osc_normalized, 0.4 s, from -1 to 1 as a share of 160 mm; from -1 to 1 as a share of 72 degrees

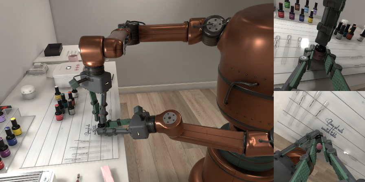R 594 -458 78, 0 1 -100, 9 -100 -1, 16. L 589 -449 26, 41 -88 -24, -91 -42 0, 28. Camera 1014 41 532, -70 -54 -48, -61 79 0

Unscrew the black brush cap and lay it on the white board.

[0.000, 0.000, 0.000, 0.000, 0.000, 0.000, 1.00, 0.000, 0.000, 0.000, 0.000, 0.000, 0.000, 1.00]
